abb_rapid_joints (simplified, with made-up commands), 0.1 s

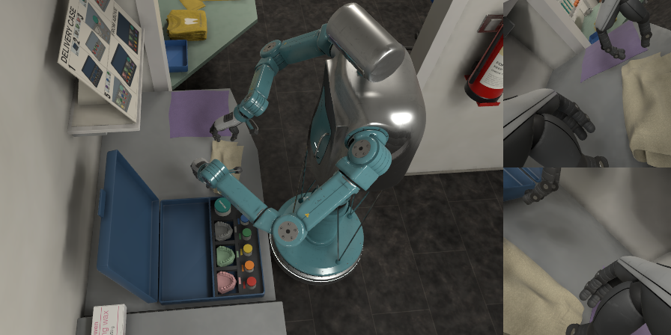R joints 51 25 -72 112 17 -94 75, 450 -76 70, -1 -3 -100, 100 -6 -1, 36, tips 15 22 124, 21 72 125, 4 72 125. L joints 53 33 -54 90 66 -64 -16, 522 117 91, 0 0 -100, -54 84 0, 36, tips 15 -22 124, 21 -72 126, 4 -72 125. Torso joints 379. Base. Camera 430 937 1454, -5 -54 -84, -100 3 4
T_ROB_R: MoveAbsJ [51.0,25.1,-71.5,112.0,16.5,-94.5,74.7], v10, fine, tool0;
T_ROB_R: g_MoveTo 35.5;
T_ROB_R: Set_thumb [15.0,21.7,124.2];
T_ROB_R: Set_index [20.9,72.1,125.5];
T_ROB_R: Set_middle [3.9,72.4,125.1];
T_ROB_L: MoveAbsJ [53.4,32.9,-53.5,89.8,65.6,-63.5,-15.6], v10, fine, tool0;
T_ROB_L: g_MoveTo 35.7;
T_ROB_L: Set_thumb [15.0,-21.6,124.4];
T_ROB_L: Set_index [21.3,-72.2,125.5];
T_ROB_L: Set_middle [4.1,-72.4,125.5];
Set_torso [379.0];
Set_base [0.0,0.0,0.0];

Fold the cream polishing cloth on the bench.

T_ROB_R: MoveAbsJ [51.0,28.5,-71.9,115.0,18.8,-88.1,68.9], v150, fine, tool0;
T_ROB_R: g_MoveTo 35.9;
T_ROB_R: Set_thumb [15.0,21.3,124.6];
T_ROB_R: Set_index [20.9,72.0,125.4];
T_ROB_R: Set_middle [4.0,72.0,125.3];
T_ROB_L: MoveAbsJ [54.0,31.9,-53.9,88.1,68.5,-64.0,-20.9], v80, fine, tool0;
T_ROB_L: g_MoveTo 36.0;
T_ROB_L: Set_thumb [15.2,-21.7,124.5];
T_ROB_L: Set_index [21.3,-71.7,125.1];
T_ROB_L: Set_middle [4.1,-73.0,125.0];
Set_base [-0.2,0.0,0.0];
